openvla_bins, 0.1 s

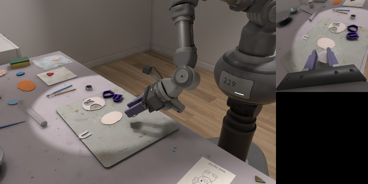R -25 60 840, -78 46 42, 17 -50 85, 33. Camera 1290, 0 -87 -50

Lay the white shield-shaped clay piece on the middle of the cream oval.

115 127 134 128 119 124 90
